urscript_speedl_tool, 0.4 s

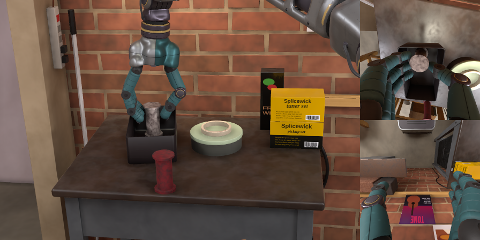R 622 457 1568, 0 100 0, -98 0 17, 202, tips 0 -119 232, 37 116 235, 0 116 235, -37 116 235. L -113 661 1699, -10 100 0, 100 10 0, 48, tips 0 40 232, 37 -37 234, 0 -37 234, -37 -36 234. Camera 1690, -2 38 93, 100 4 0

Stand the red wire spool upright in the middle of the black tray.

speedl(in_tool([0.000, 0.000, 0.000, 0.00, 0.00, 0.00]), a=5) # right
rq_move(0) # right
set_thumb([0.000, 0.000, 0.000]) # right
set_index([0.000, 0.000, 0.000]) # right
set_middle([0.000, 0.000, 0.000]) # right
set_ring([0.000, 0.000, 0.000]) # right
speedl(in_tool([-0.007, -0.008, -0.088, 0.00, 0.00, 0.00]), a=5) # left
rq_move(178) # left
set_thumb([0.000, 0.012, 0.000]) # left
set_index([0.000, -0.013, 0.000]) # left
set_middle([0.000, -0.013, 0.000]) # left
set_ring([0.000, -0.013, 0.000]) # left
